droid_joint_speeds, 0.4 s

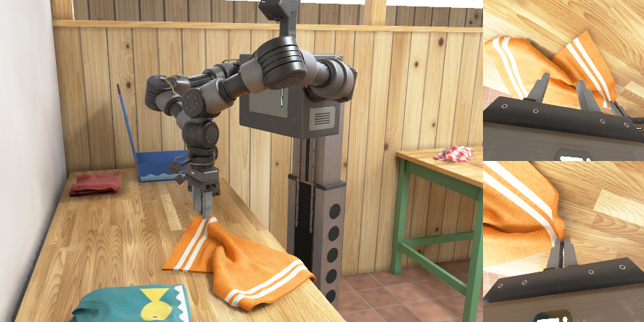R joints 85 -5 -116 99 -66 -9 3, 399 7 66, 0 0 -100, 17 -99 0, 5. L joints 104 26 -122 100 -62 8 -22, 530 224 174, 0 0 -100, -8 -100 0, 53. Torso joints 811. Base. Camera 1099 1218 590, -56 -79 -24, -82 57 0

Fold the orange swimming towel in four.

[0.00, 0.00, 0.00, 0.00, 0.00, 0.00, 0.00, 0.97, -0.11, -0.18, -0.09, -0.31, 0.14, 0.05, -0.71, 0.55, 0.002, 0.000, 0.000, 0.000]
